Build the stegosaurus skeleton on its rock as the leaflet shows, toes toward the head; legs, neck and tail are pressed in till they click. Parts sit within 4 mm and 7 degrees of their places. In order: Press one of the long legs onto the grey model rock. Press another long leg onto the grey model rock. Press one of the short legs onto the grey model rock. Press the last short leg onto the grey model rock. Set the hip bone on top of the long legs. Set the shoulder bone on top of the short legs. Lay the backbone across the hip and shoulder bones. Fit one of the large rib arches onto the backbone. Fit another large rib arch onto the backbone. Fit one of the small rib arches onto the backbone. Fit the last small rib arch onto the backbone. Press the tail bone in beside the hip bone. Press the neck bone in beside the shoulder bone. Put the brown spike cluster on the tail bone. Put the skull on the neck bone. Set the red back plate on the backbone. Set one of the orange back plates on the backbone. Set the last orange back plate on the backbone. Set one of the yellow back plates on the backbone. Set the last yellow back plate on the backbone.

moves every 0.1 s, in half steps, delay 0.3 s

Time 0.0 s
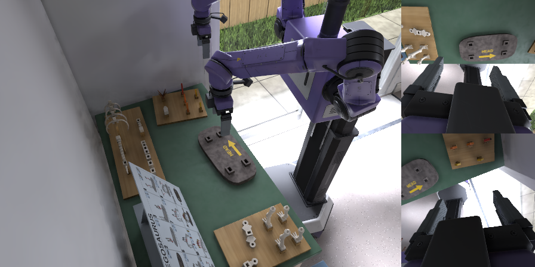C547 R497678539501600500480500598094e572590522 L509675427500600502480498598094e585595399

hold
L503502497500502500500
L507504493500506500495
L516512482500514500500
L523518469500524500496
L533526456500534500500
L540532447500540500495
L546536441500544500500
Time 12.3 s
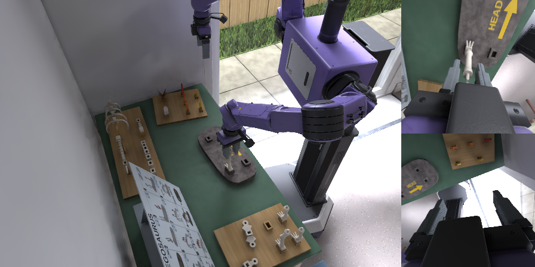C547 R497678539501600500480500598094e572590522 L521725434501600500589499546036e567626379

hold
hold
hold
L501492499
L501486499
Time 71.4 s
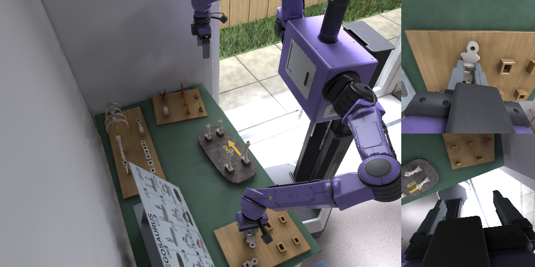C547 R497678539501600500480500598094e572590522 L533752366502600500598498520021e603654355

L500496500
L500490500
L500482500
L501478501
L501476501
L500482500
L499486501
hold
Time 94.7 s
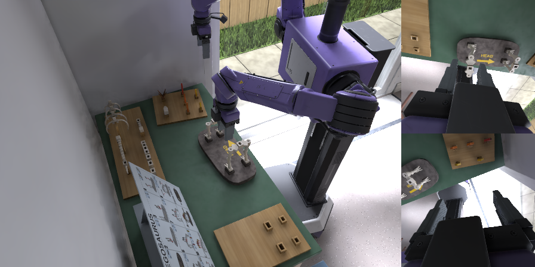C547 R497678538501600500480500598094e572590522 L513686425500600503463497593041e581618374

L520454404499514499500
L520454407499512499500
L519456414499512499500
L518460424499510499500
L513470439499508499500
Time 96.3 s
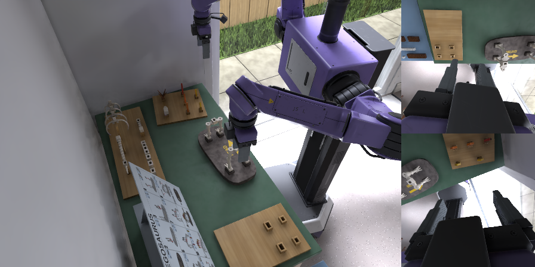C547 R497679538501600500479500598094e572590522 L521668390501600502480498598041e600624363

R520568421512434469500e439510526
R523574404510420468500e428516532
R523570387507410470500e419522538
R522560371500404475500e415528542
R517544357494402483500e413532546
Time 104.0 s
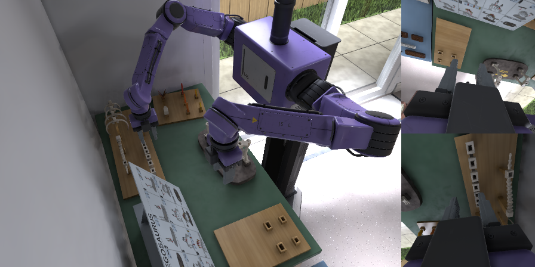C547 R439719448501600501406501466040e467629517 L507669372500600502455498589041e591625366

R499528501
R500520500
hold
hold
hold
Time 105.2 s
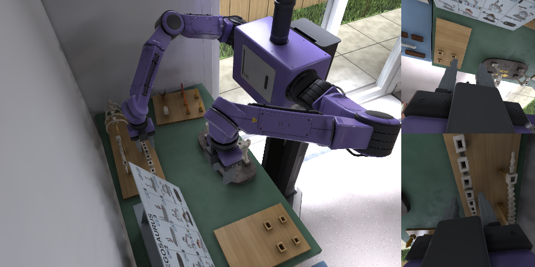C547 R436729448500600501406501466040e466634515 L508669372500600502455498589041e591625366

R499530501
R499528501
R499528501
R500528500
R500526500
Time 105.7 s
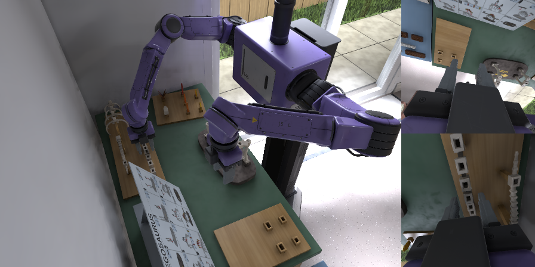C547 R435734448501600501406501466040e466637514 L508669372500600502455498589041e591625366

R499524499
R499518501
R500514500
R500506500499502501500
R500502500
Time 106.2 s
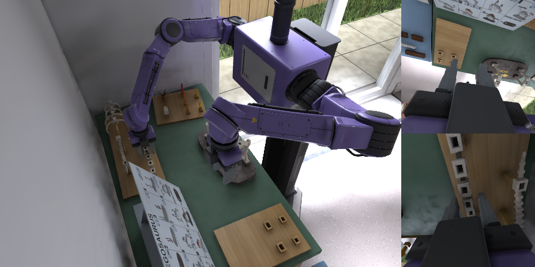C547 R435739448501600501406501466040e465640512 L508669372500600502455498589041e591625366

hold
R499500501500500500500
R500500500
hold
R500500500500500500460
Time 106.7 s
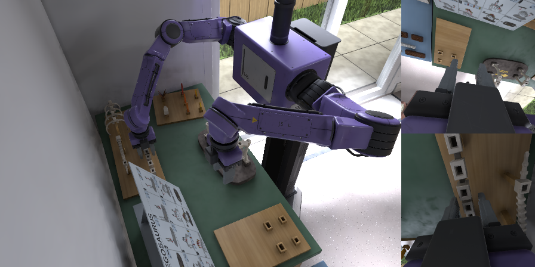C547 R435741448500600501406500467040e465641512 L508669372500600502455498589041e591625366

hold
hold
hold
R500500500
hold
hold
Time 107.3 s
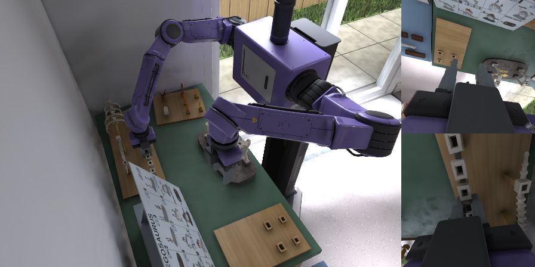C547 R435741448500600501406500467018e465641512 L508669372500600502455498589041e591625366

R500498500
R500494500
R499488501e496498507
R499482501
R499476501
R500472500
R501462501
R501454501
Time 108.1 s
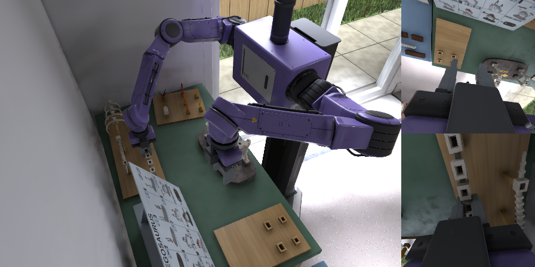C547 R435739448500600501406500467018e465640513 L508669372500600502455498589041e591625366

R501444501
R501438501
R507436501
R514436503501498499500
R528442506501496499500
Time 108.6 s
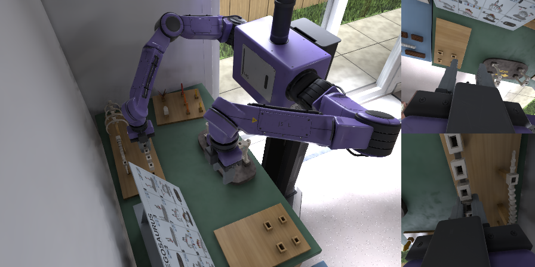C547 R435731449500600500406500467018e465635515 L507669372500600502455498589041e591625366

R544446510500494500500
R561450513500492500500e514452531
R572452516500490500500
R578454516501490499500
R579456518501490499500
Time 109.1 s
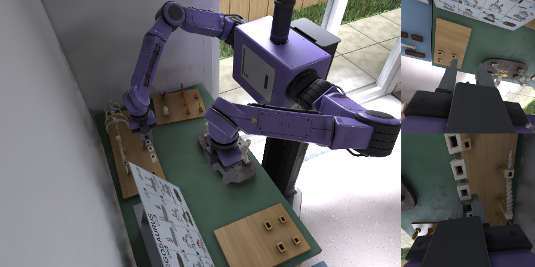C547 R440719450500600501406500465018e468627518 L507669372500600502455498589041e591625366

R581458516501490499500
R581458516500490500500
R582460515500490500500
R585464515501492499500e522462523
R588474515501494499500
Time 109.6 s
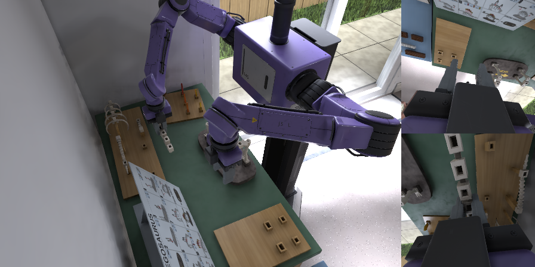C547 R457709453500600501409500458018e473615525 L507669372500600502455498589041e591625366

R589482513
R589488511
R590492509
R593494509
R593496509
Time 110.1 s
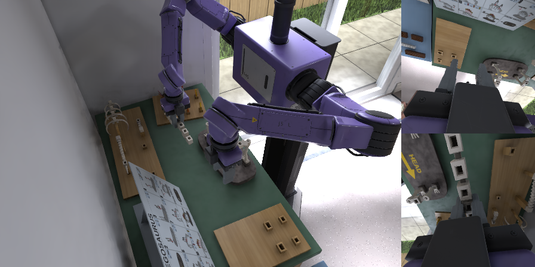C547 R474704456499600501411500454018e478607528 L507669372500600502455498589041e591625366

R592496508
R592496508e530480490
R592496508
R592496508
R592494508
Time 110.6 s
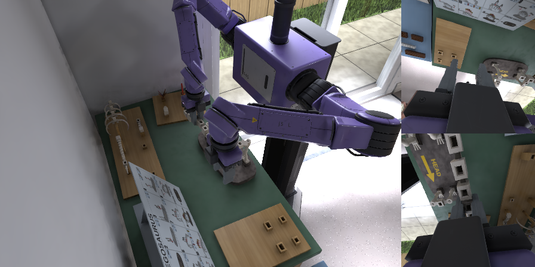C547 R493703457500600501411500454018e485601527 L508669372500600502455498589041e591625366

R589496508
R581500508
R568506506
R549514505
R533522502
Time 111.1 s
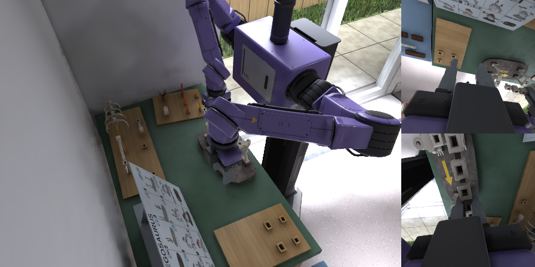C547 R509702458499600501411500454018e491598524 L508669372500600502455498589041e591625366

R516526502
R507526501
R501520501
R501514501
hold
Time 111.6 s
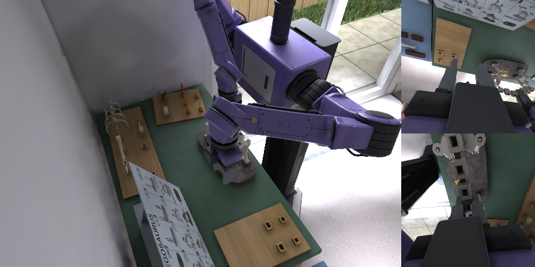C547 R517706459500600501411500454018e496596520 L508669372500600502455498589041e591625366

hold
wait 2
R499502501
hold
R497504500499498499500
R497504500
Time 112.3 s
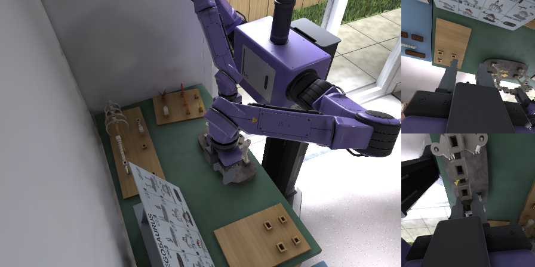C547 R518708459500600501411500454018e496597518 L508669372500600502455498589041e591625366

R497506500
R499508501
R499510501
R500512500
R500512500
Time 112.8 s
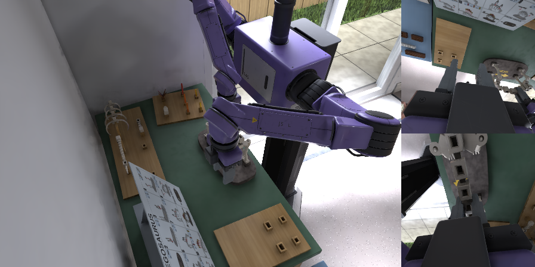C547 R517709459501600501411501453018e495597518 L507669372500600502455498589041e591625366

R500512500
R500512500
R500512500
R500510500
R500508500
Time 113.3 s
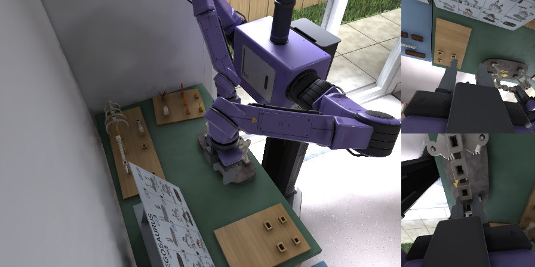C547 R517712459501600501411501454018e495598516 L508669372500600502455498589041e591625366

Re494502497
hold
hold
hold
hold
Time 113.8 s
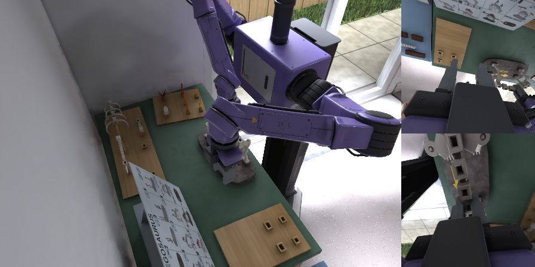C547 R517713459501600501411501454018e495599515 L508669372500600502455498589041e591625366

hold
R500502500499500501509
hold
R500502500500500500516
hold
hold
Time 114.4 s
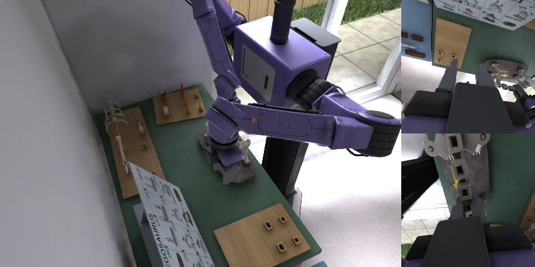C547 R517713459500600500411500454018e495599514 L508669372500600502455498589041e591625366

hold
hold
R501494501
R501488501
R500474500
R500462500
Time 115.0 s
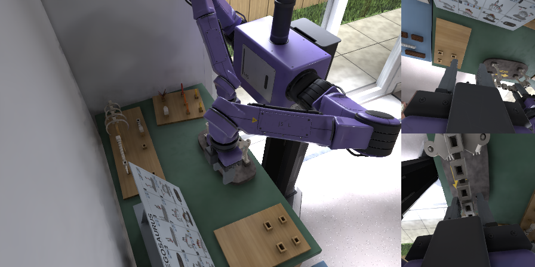C547 R517714459500600501411501454034e495599514 L508669372500600502455498589041e591625366

R500450500
R497444500
R486444500
R473452498
R451466498500502500500
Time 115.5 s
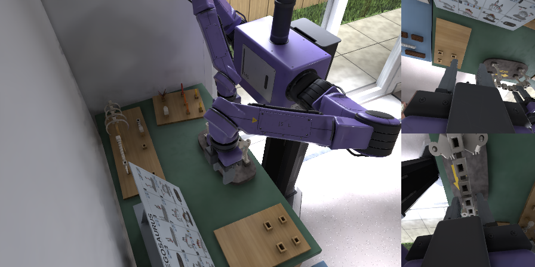C547 R517707459500600500411501454034e495597520 L508669372500600502455498589041e591625366

R431480498500504500500
R412492497500506500500e463518525
R402500495501506501500
R397504495501506501500
R394506495501506501500
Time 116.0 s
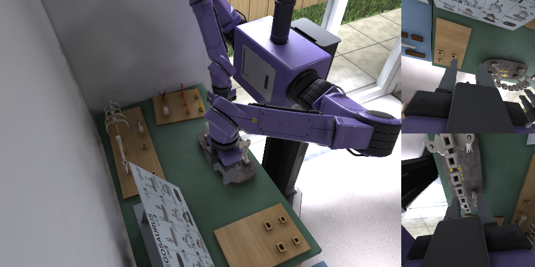C547 R509699459501600500411501455034e491597526 L508669372500600502455498589041e591625366

R394504495500508500500
R394504495
R394504495500506500500e465530510
R394504495500506503503
R394504495500506503500
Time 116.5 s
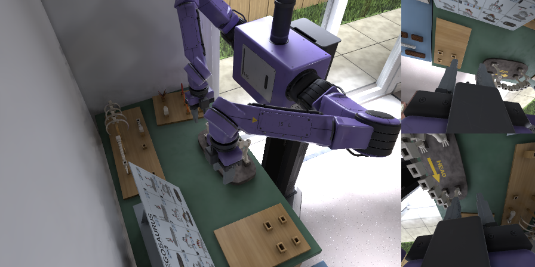C547 R491700457501600501409501458034e485601529 L508669372500600502455498589041e591625366

R394504495500508503500
R394504495500508500496
R394506498500506500500e467536498
R395508505500504500500
R398510516500504503500
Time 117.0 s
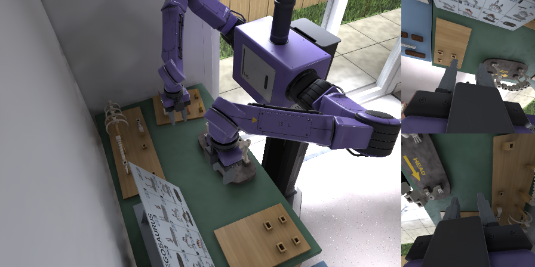C547 R469701456500600501407501462037e478607530 L507669372500600502455498589041e591625366

R404512530
R409514542
R411518552
R412520556500500500500e474534534
R411520557
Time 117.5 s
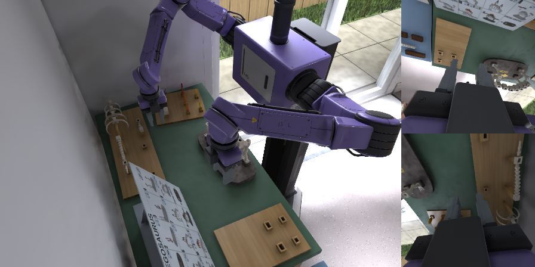C547 R447702459500600501406501466033e471614531 L507669372500600502455498589041e591625366

R412520556
R413520557
R415518556
R413520557
R412520556
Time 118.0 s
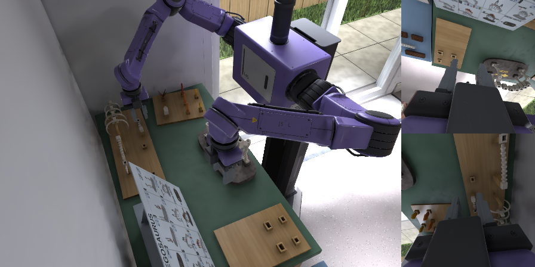C547 R430706469501600501406501466033e467620536 L507669372500600502455498589041e591625366

R412520556
R413520557e482544510
R416520555
R423522550
R435526542
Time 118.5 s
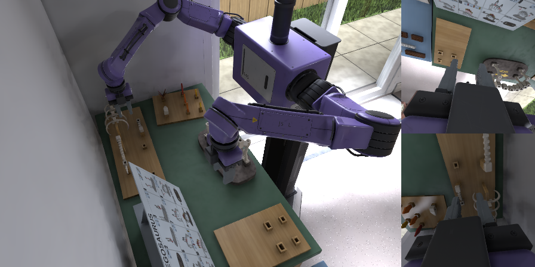C547 R411710481501600501406501466033e463629540 L507669372500600502455498589041e591625366

R450530532
R470534521
R483532511
R493526504
R497520503
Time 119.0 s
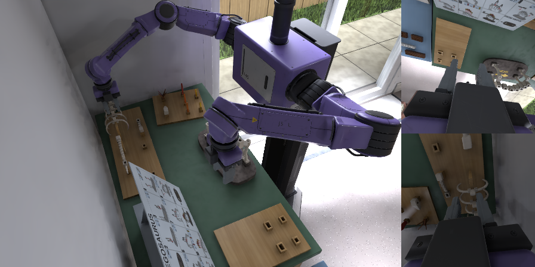C547 R398715489501600501406501466033e460636539 L507669372500600502455498589041e591625366

hold
hold
hold
hold
R500502500500500500503
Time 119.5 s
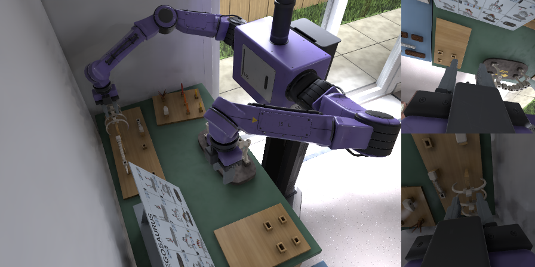C547 R396720491500600501406501466033e460639538 L507669372500600502455498589041e591625366

R500504500500500500497
R500510503
R500516503500500500496
R500522503500502500506
R500526503
R500526500
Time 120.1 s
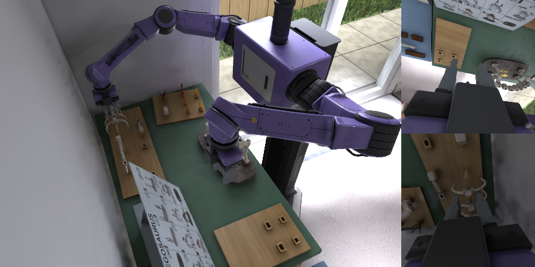C547 R396721491500600501406501466029e459640538 L508669372500600502455498589041e591625366

R500526500
R500524500
R501522501
R500516500
R500510500
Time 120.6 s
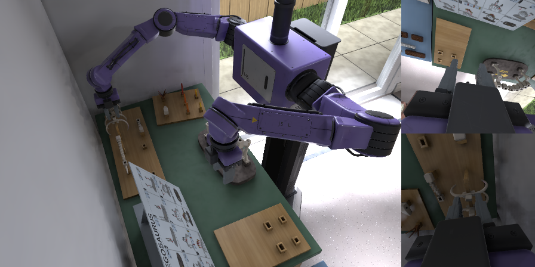C547 R396726491500600501406501467029e459642537 L507669372500600502455498589041e591625366

R500506500
hold
hold
hold
R500500500500500500471
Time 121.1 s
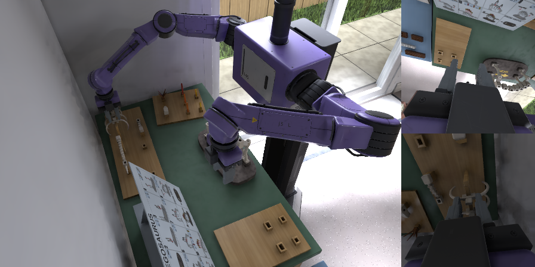C547 R396729491500600501406501467029e459643537 L507669372500600502455498589041e591625366

hold
hold
hold
hold
hold
R501498501
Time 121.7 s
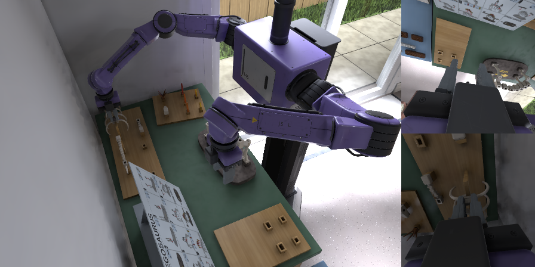C547 R396729491500600501406501467013e459643537 L507669372500600502455498589041e591625366

R500494500
R500488500
R500480500
R500472500
R501464501
R500452500
R500442500e504476513
R500430500
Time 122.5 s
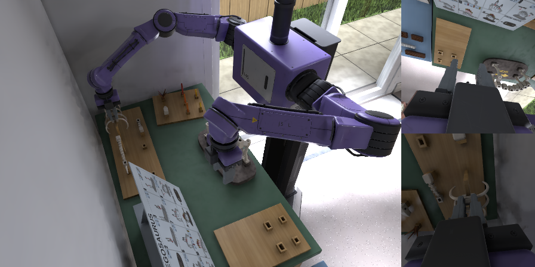C547 R396726491500600501406501467013e459641537 L508669372500600502455498589041e591625366

R501422501
R501418501
R504420499
R514426492500498500500
R527436482
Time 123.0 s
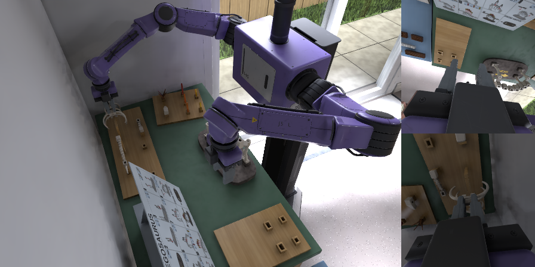C547 R396715491500600501406500467013e460637539 L507669372500600502455498589041e591625366

R547450471500496500500
R563462458500496500500
R575470451501494499500
R584474445500494497500e517466503
R585478444500494497500
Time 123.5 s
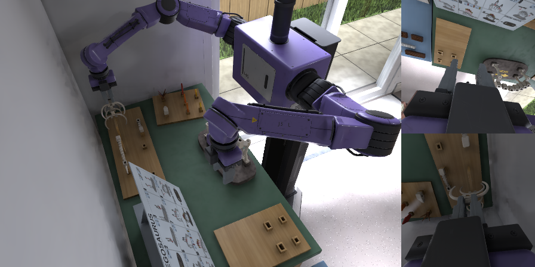C547 R401700488500600501406500465013e463627541 L507669372500600502455498589041e591625366

R585480444499494499500
R585480444500494500500
R587480445500494500500
R588478444500494500500
R588478444499494499500
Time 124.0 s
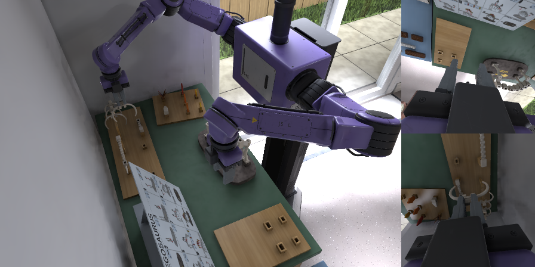C547 R417695477500600501408500462013e467620541 L507669372500600502455498589041e591625366

R588478444500492497500e519476479
R587478445
R585478447500494500500
R585478447500494500500
R589480454500494500500
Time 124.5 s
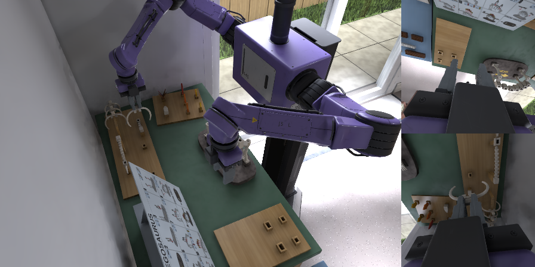C547 R433691467500600501409500458013e471614538 L508669372500600502455498589041e591625366

R592480462
R598482474
R599484484e527472499
R600484491
R602486492
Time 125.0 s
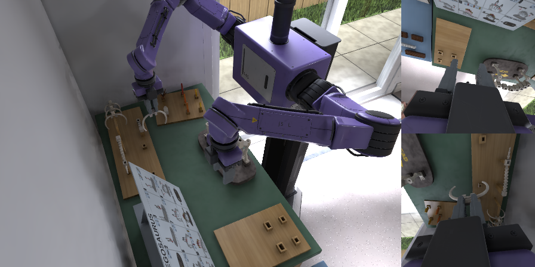C547 R450687457500600501411500454013e476609533 L508669372500600502455498589041e591625366

R602484495
R605486495
R605486495
R605486495
R603486496e534476495
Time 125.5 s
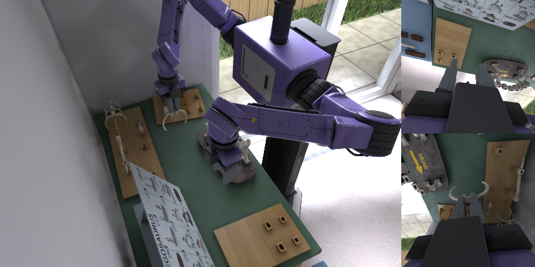C547 R470683454500600501411500454013e482602533 L507669372500600502455498589041e591625366

R600486499
R598490502
R595494505
R595496508
R590500512
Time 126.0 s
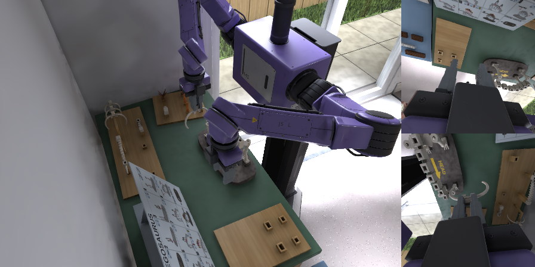C547 R491681453500600501411500454013e490596532 L508669372500600502455498589041e591625366

R585504512
R575510510e511496494
R559520509e492506489
R544532507
R524542504
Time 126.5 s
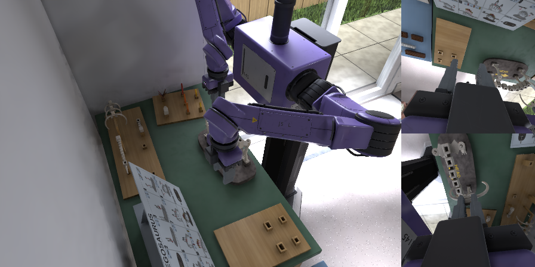C547 R512680455500600501411500454013e499592530 L508669372500600502455498589041e591625366

R511550503
R504556501
R503558500
R500554500
R500548500
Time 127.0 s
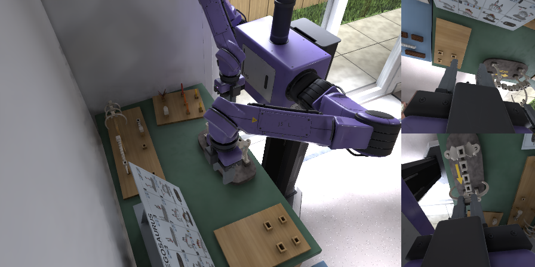C547 R519687456500600501411501454013e497593526 L507669372500600502455498589041e591625366

R500536500
R500526500
hold
hold
hold
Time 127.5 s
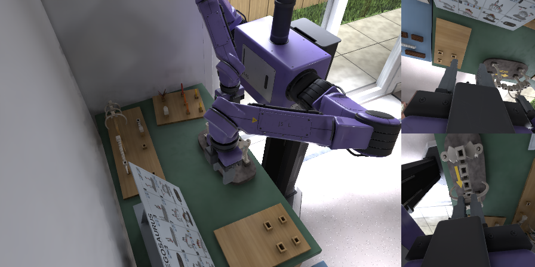C547 R519697456500600501411501454013e497595521 L507669372500600502455498589041e591625366

hold
R501502501
R501504501
R501508501
R501510501
R500512500
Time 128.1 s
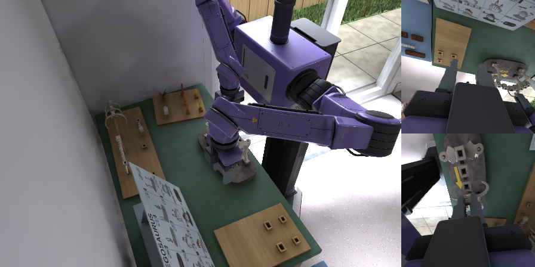C547 R519699456500600501411501454013e497595521 L508669372500600502455498589041e591625366

R499514501
R499516501
R501516501e493508493
R501516501
R500516500
